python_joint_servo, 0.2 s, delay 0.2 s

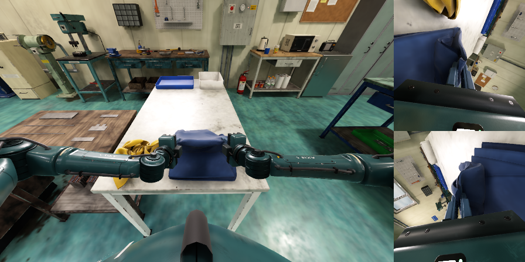R joints 72 49 -99 125 -1 -62 5, 512 -116 130, 87 24 -42, -43 -2 -90, 8. L joints 75 39 -103 123 0 -73 11, 506 81 129, 89 -18 -42, 43 2 90, 9. Torso joints 381. Base. Head 0 40. Camera 115 0 518, 77 0 -64, 0 -100 0
right.servo_j([1.249, 0.853, -1.724, 2.175, -0.015, -1.076, 0.092])
right.gripper.move(0.008)
left.servo_j([1.304, 0.685, -1.795, 2.155, 0.000, -1.274, 0.191])
left.gripper.move(0.009)
torso.move(0.381)
base.move(0.000, 0.000, 0.000)
head.move(-0.001, 0.697)

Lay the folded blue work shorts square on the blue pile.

right.servo_j([1.126, 0.860, -1.758, 2.210, -0.242, -1.135, 0.164])
right.gripper.move(0.004)
left.servo_j([1.201, 0.678, -1.851, 2.188, -0.196, -1.349, 0.247])
left.gripper.move(0.006)
head.move(0.001, 0.697)
